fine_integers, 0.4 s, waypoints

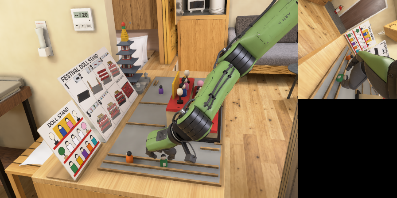R 309 -609 59, -45 -2 -89, 2 -100 2, 20, tips 15 23 124, 15 72 125, 7 44 74, -10 40 66. Base. Camera 945 -438 592, -85 -27 -45, -26 96 -7
30939,-60859,5908,30370,190,-7262,2013,1458,2260,12443,1519,7158,12543,653,4387,7393,-969,4035,6606,0,0,0

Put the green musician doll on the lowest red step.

29919,-61056,3373,30494,182,-7038,2006,1471,2244,12443,1429,7126,12539,567,4394,7413,-970,4016,6537,15,0,6
